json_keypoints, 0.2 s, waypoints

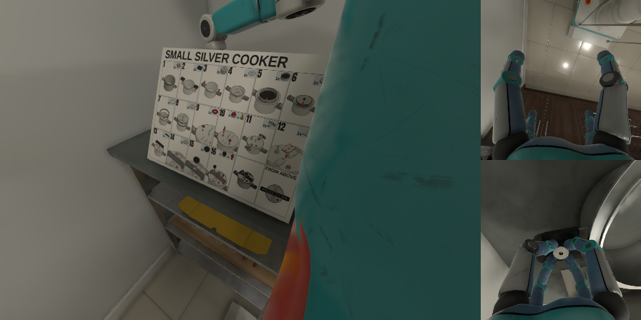R 515 -594 92, 0 0 -100, -55 84 0, 17, tips 0 -16 123, 16 0 122, 0 15 123, -15 0 122. L 300 297 167, 0 0 -100, -50 -87 0, 126, tips 0 73 123, 73 0 123, 0 -73 123, -73 0 123. Base. Head -60 38. Camera 120 -75 291, 39 -68 -62, -87 -50 0
{"right": {"points": [515.3, -594.4, 211.7, 525.2, -609.6, 91.7, 505.1, -578.7, 91.8], "thumb": [0.0, -15.6, 122.5], "index": [15.8, 0.0, 122.2], "middle": [0.0, 14.7, 122.6], "ring": [-14.5, 0.0, 122.3]}, "left": {"points": [300.0, 297.1, 286.9, 263.5, 234.0, 166.7, 336.4, 360.6, 167.0], "thumb": [0.0, 72.7, 123.1], "index": [72.8, 0.0, 123.1], "middle": [0.0, -72.8, 123.1], "ring": [-72.8, 0.0, 123.1]}, "base": [0.0, 0.0, 0.000], "head": [-1.046, 0.662]}

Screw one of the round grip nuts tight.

{"right": {"points": [515.5, -593.9, 212.3, 526.0, -610.5, 92.2, 504.3, -576.7, 92.3], "thumb": [0.0, -17.7, 122.0], "index": [18.4, 0.0, 121.7], "middle": [0.0, 17.2, 122.1], "ring": [-16.6, 0.0, 121.9]}, "left": {"points": [299.9, 297.0, 286.9, 263.4, 234.0, 166.8, 336.3, 360.6, 167.0]}, "base": [0.5, 0.0, 0.000], "head": [-1.044, 0.663]}
